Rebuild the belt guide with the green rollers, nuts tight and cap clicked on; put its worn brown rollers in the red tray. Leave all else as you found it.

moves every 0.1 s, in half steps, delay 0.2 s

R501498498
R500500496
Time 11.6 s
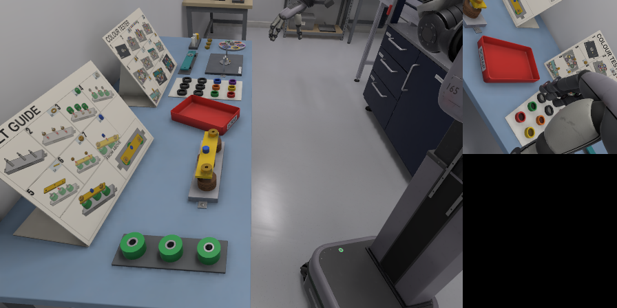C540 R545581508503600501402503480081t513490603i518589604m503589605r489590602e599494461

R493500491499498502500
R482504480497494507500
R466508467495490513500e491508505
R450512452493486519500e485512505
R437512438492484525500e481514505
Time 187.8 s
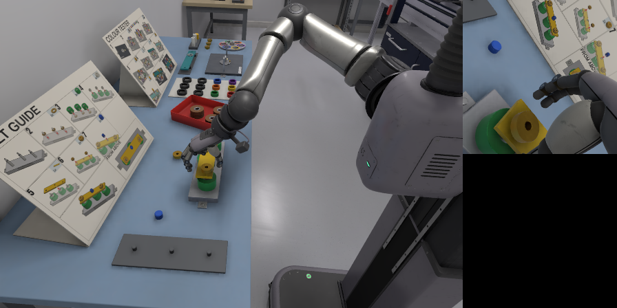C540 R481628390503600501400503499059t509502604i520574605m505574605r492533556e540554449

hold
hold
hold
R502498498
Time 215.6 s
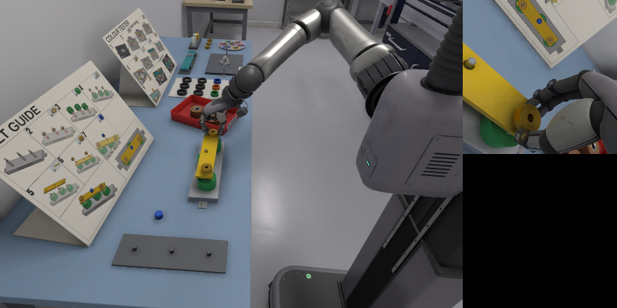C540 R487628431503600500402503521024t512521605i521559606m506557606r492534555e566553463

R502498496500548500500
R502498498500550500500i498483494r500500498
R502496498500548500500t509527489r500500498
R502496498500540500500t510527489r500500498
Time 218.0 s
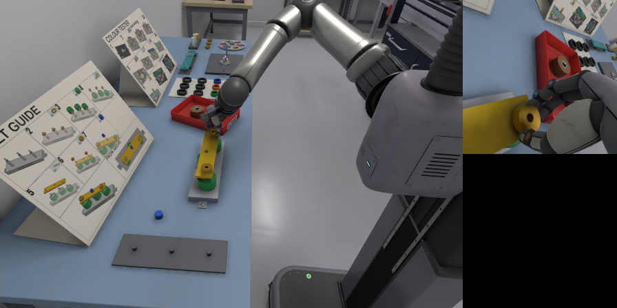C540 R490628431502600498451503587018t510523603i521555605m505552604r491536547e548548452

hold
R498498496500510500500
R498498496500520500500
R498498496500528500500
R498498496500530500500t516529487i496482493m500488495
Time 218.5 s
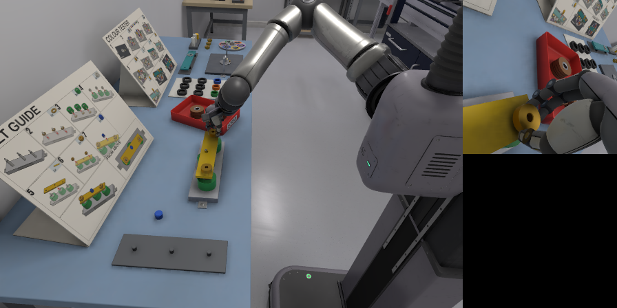C540 R490628431502600498453503588018t510523603i521555605m505552604r491536547e547548452

R498500496500524500500
R498500496500516500500
hold
hold
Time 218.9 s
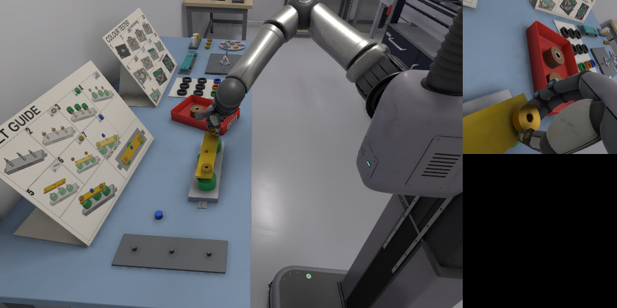C540 R491628430502600497467503594018t510523603i520555605m506553605r491536547e545548450

R498498496t513526489i497484494m498488495
R498496498t508512497i499492498m499495498
Rt500499500i500501500m501500500
R500494498t501498500i500502500m501502500
R498476496t502497500i500503500m501503500
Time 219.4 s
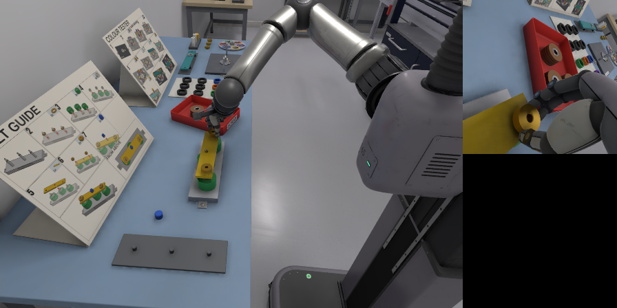C540 R491628430502600497468503595019t508523603i520556605m505553605r491536547e545548449

R497458490500496500500t502497500i500504500m500503500
R485452466500482500500t502491500i500509500m500510500r500499503
R472460437500464500500t502495501i500505500m499507500r500499504
R458478410500448500500t502496501m499506500r500499504
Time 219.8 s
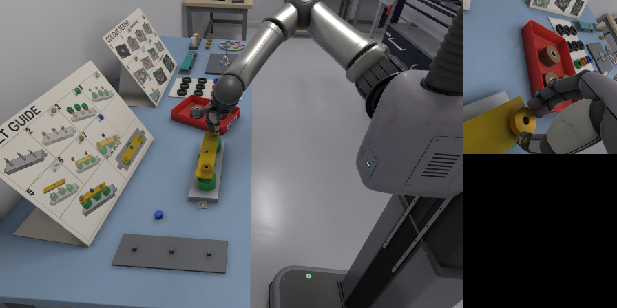C540 R490624430502600497467503594027t510519603i520560605m506557605r491536547e546545449

R452494395500438500500r501499504
R448506391500434500500t501500500r501499504e456502456
R446512392500434502500e456510458
R446516394500434502500r500500502
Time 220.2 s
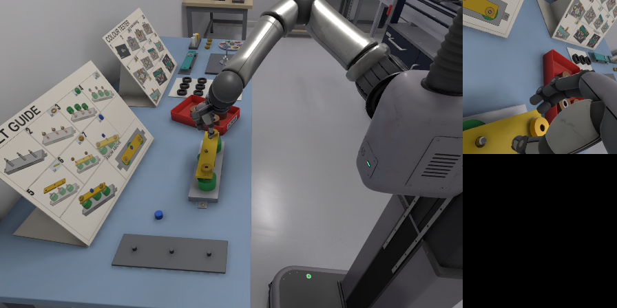C540 R482620415503600498440504580038t512514604i520564605m505564605r491534552e539543442

R446518396500434502500r500500501
R446524394500434500500
R448532393500436500500
R448536391498436502500
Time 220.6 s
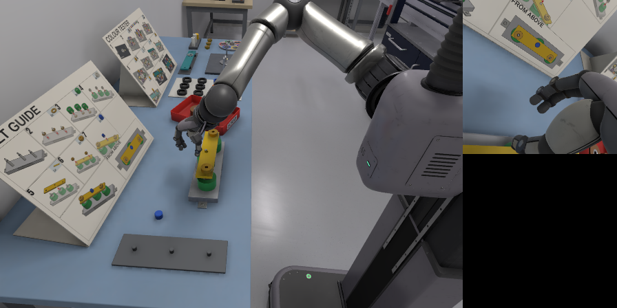C540 R471623397504600500414503551038t512514604i520564605m505565605r492534555e532545434

R448538393498438502500
R453542401498442502500
R458546412500450502500e467548451
R470548435500462502500
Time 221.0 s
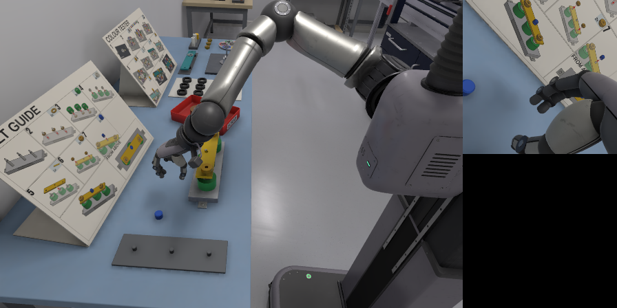C540 R460630378504600501401504515038t512514604i520564605m505565605r492534555e524551423

R480546458500476502500
R490532481498488502500
hold
R500502500500498500500
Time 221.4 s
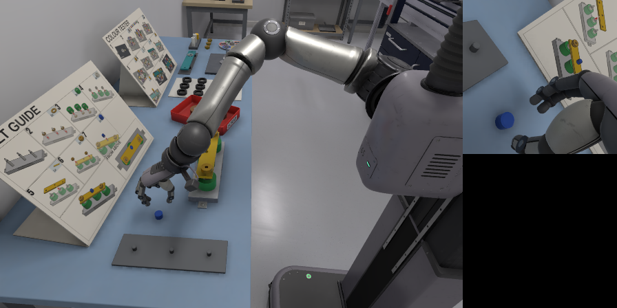C540 R454638367503600501400503493038t512514604i520564605m505565605r492534555e520558418

hold
hold
hold
R500518496
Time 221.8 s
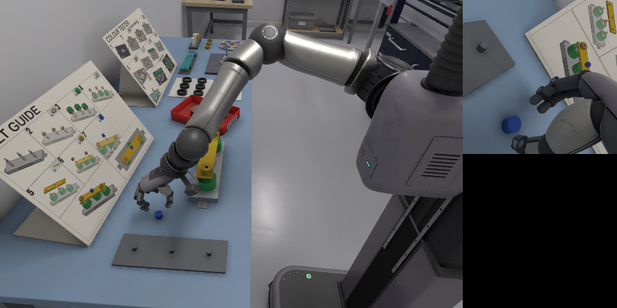C540 R454639367503600501400503492038t512514604i520564605m505565605r492534555e520558418

R501538494
R500544496
R500534498t501504500i500496500m500496500
R500520498t501512500i500488500m500488500
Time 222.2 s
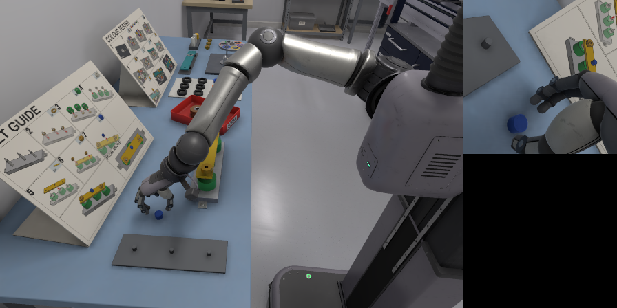C540 R453644366503600501400504492038t512514604i520564605m505565605r492534555e519561416

R500510498i500488500m500488500
Rt500511500i500488500m500488500
Rt500504500i500494500m500494500
Rt500501499i499499499m500498499
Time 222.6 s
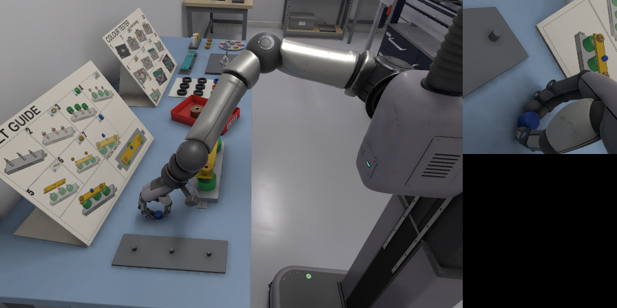C540 R453647366503600501400503492015t513524604i520552606m505553606r492534555e519563415

R502496500t501510497i499496498m500495497r500500499
R506484503t502519493i498492497m499492495r500500497
R509466509500502502500t502521492i498491497m499491496
R520446524500504502500t502521492i498489497m499490496
